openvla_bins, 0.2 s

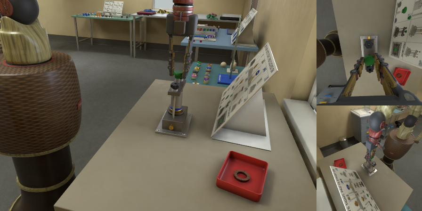R 69 -119 811, -3 90 44, 97 14 -21, 33. Base. Camera 1263, 3 -90 -44

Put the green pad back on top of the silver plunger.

128 130 129 128 128 128 39 128 128 128
